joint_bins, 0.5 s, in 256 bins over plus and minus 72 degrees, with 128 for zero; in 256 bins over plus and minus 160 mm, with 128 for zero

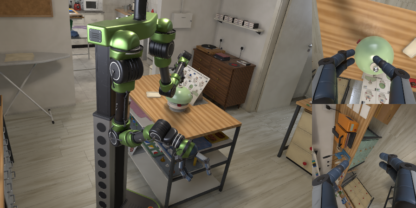R joints 27 -10 140 26 -55 154, 503 -364 384, 61 -12 -78, -79 0 -62, 72, tips 0 -45 145, 12 44 147, -12 44 147. L joints 85 21 106 -32 -105 -133, 72 718 307, 6 -3 -100, -84 54 -7, 42, tips 0 30 145, 12 -29 147, -12 -29 147. Torso joints 777. Base. Camera 578 -1159 1093, -30 83 -47, 92 38 9

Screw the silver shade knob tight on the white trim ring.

128 128 128 128 128 128 145 128 128 128 128 128 128 128 128 128 128 124 135 127 125 126 86 128 128 128 128 128 128 128 128 128 128 128 128 128
